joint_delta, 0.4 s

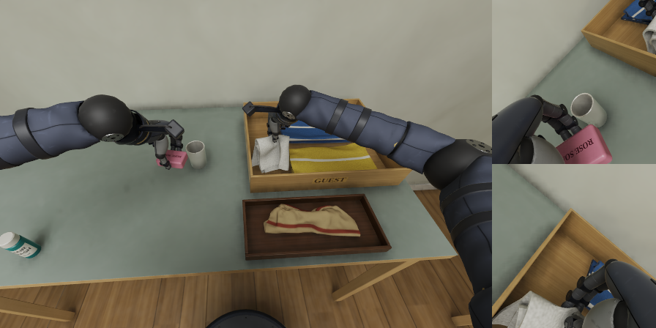R joints 77 29 -80 89 47 -73 59, 642 -88 121, 0 0 -100, 100 6 0, 2, tips 11 40 123, 23 55 125, 7 59 126, -10 43 56, -22 42 51. L joints 91 59 -91 124 58 -70 63, 508 193 174, 0 0 -100, -99 15 0, 40, tips 15 -17 124, 23 -72 125, 6 -72 125, -10 -43 56, -22 -41 51. Torso joints 707. Base. Head 0 49. Camera 129 0 575, 66 0 -75, 0 -100 0

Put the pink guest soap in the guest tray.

R499468491419504543469498t506525489i497488495m499485492r500500500l500500500 L498500499500497502501485t501482497i499509498m500509497r500501500l501500500 T502 B500500500
